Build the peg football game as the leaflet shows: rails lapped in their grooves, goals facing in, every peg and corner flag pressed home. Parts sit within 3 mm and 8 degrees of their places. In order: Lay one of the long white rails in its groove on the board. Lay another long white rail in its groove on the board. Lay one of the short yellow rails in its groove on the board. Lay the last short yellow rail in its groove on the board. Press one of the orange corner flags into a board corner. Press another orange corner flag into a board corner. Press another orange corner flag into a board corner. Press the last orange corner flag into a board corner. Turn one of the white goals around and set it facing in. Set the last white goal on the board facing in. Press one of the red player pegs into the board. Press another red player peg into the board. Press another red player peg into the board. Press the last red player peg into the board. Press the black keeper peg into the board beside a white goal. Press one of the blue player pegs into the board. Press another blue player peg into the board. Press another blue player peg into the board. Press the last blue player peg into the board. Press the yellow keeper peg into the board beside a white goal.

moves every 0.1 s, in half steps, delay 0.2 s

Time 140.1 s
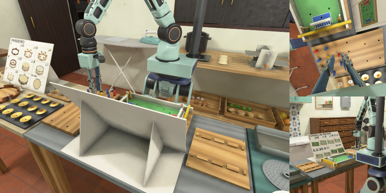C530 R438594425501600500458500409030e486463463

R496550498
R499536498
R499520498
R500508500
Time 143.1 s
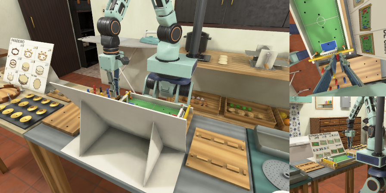C530 R471588407500600499458499409013e503455458

R582502458
R581502457
R584502457
R581502459
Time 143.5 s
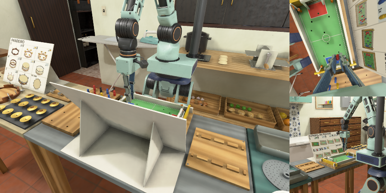C530 R489589398500600499458499409013e510454453

R582500461e533502473
R582498458
R584498457
R581504457
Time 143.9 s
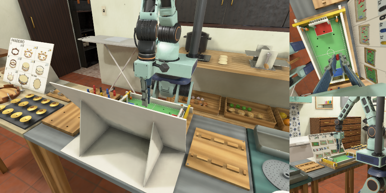C530 R507589389500600499458499409013e517454448

R566524466
R542546477
R519552489
R504546495
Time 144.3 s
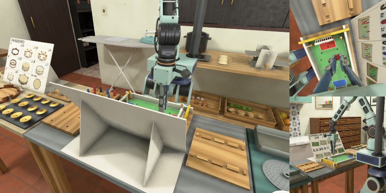C530 R521594382500600500458500409013e521458440

R499534498
R498522501
R498510501
hold
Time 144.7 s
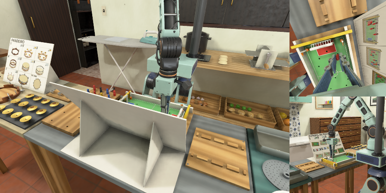C530 R522602381500600499458500409013e520462435

hold
R500500500
R500502500
R500504500
R501504497
R501504497
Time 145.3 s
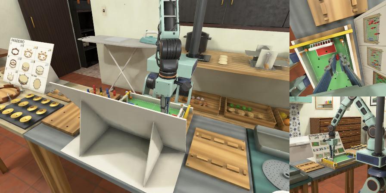C530 R522602381500600499458499409013e519462434

R500506500
hold
hold
hold
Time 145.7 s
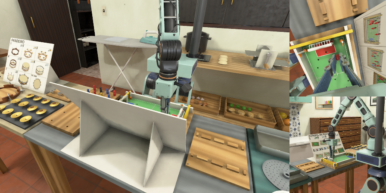C530 R522603381500600499458500409013e519463433

hold
R500502500
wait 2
R498502501
R498504501
hold
R499506503
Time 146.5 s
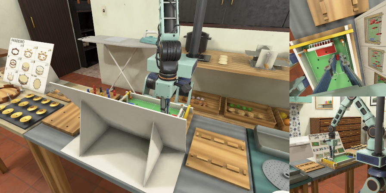C530 R522604381501600499458499409013e519463433

R499506503
R501506502
R501508502
hold
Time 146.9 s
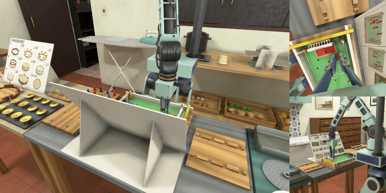C530 R522604381501600499458499409013e519463433

R501508502
hold
R501510502
hold
R501510502
R501512502
hold
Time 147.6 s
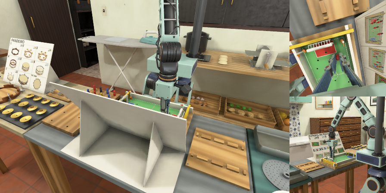C530 R522605381500600499458499409013e519463432

hold
R501510502
hold
R501510502
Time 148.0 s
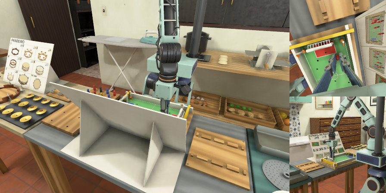C530 R522605381500600499458499409013e519464432

R501512502
hold
hold
hold
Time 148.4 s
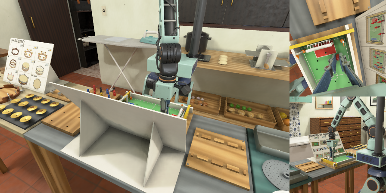C530 R522606381500600499458499409013e519464432

R501508502
R501506502503502501514
R501504502503502501509
R501504502500500500500
R500500500
hold
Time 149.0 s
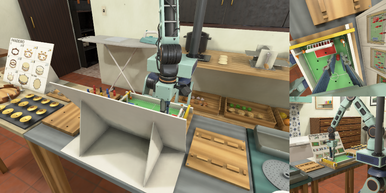C530 R522606382500600500458500409021e520464431

hold
hold
R500492500
R500482500
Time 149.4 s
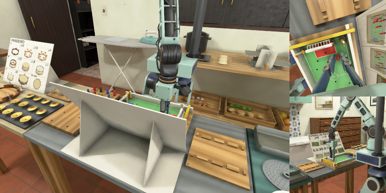C530 R522606382500600499458499409022e520464431

R500468500
R500454500
R491442508
R479438519
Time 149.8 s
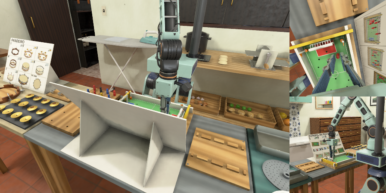C530 R522600382500600499458499409022e520461436

R459460541
R441486558500500500504
R430498567
R426500567
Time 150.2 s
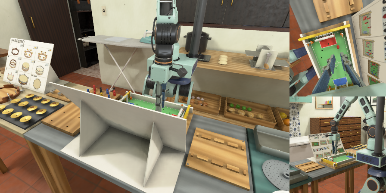C530 R514591390500600499458499409025e519454447

R427504566
R430506567
R436504568
R438502569
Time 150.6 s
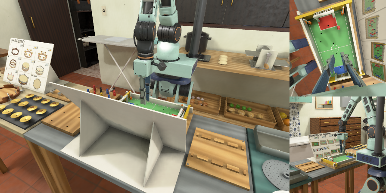C530 R498591404500600499458499409026e514452456

R437498567
R437498567
R437500567
R436502565
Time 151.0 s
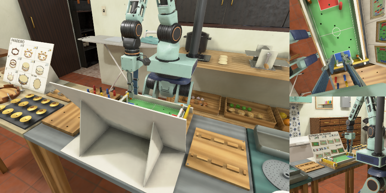C530 R484591418500600499458499409026e511451463

R435504564
R436504561
R435500559
R439502557
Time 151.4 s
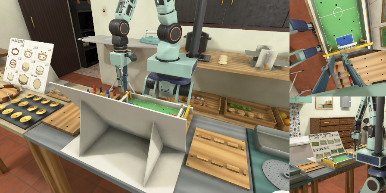C530 R470592432500600499458499409026e506451468

R453526546
R468550533
R482556517
R494548506
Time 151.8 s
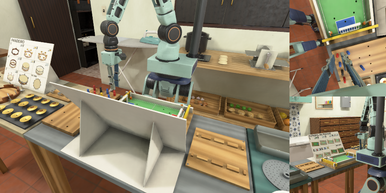C530 R459597442501600499458499409026e498454470

R500534500
R500524500
R500510500
hold
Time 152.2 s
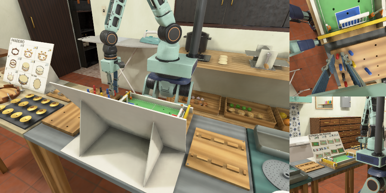C530 R458605443500600499458499409026e491458467

hold
R500500500
R500502500500500500495
R502502499
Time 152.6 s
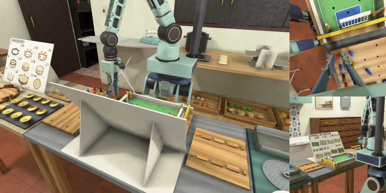C530 R458606443500600499458499409026e491458467

R502502499
R503502501
hold
hold
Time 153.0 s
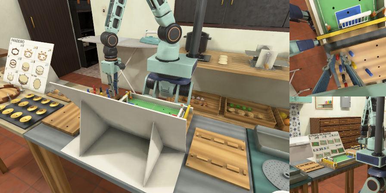C530 R458606443500600499458499409021e491458467

R500500500500500500479
hold
hold
hold
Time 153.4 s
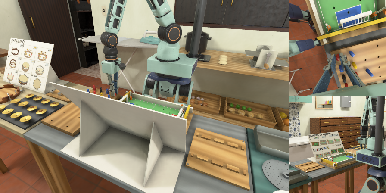C530 R458606443500600499458499409013e491458467

hold
hold
R499494498
R501484497
R501470497
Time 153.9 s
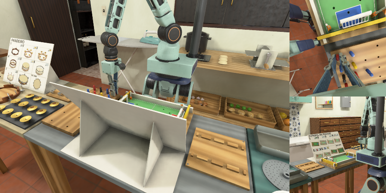C530 R458606443500600499458499409013e491458467

R501456497
R502440499
R507432496
R532450479
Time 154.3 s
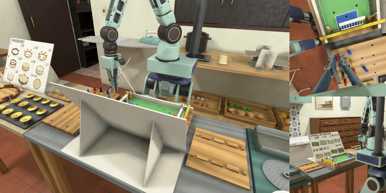C530 R459596442500600499458499409013e499453470

R558472461
R574490452
R575498451
R573502450
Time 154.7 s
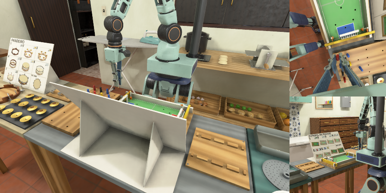C530 R470589435499600499458499409013e510449471

R571504451
R575500454
R579498456
R578496454
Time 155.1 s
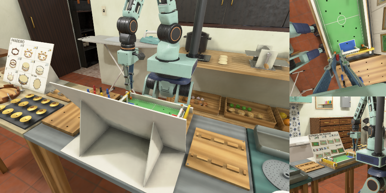C530 R486589425499600500458499409013e515448468

R578498452
R580500451
R581500452
R578500454
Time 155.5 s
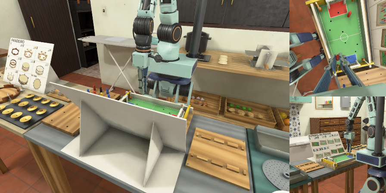C530 R503588415499600499458499409013e520448465

R576500455
R575500454
R573504455
R562526463
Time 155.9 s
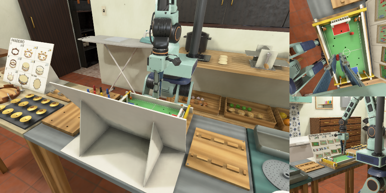C530 R520588406499600499458499409013e523449459

R545548478
R526556489
R511550498
R501536502
